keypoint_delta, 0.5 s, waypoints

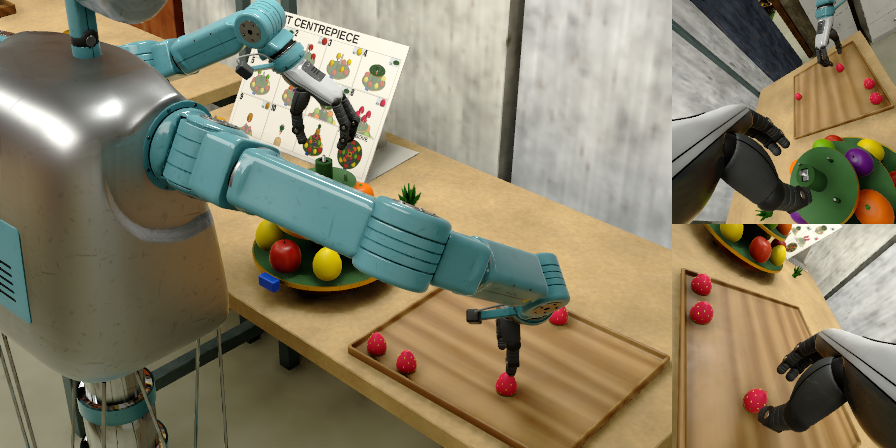R 242 958 1235, 0 100 0, 2 0 100, 47, tips 15 16 124, 21 78 125, 4 79 125. L -37 770 1596, 1 100 0, -96 1 28, 55, tips 15 -11 124, 21 -81 125, 4 -82 125. Base. Camera 1897, -1 51 86, 100 2 0

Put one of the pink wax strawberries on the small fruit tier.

R500518500499500503498500494t500500500i500499500m500499500 L441457562495501502503501500t499500500i500500500m500501500 B500501500
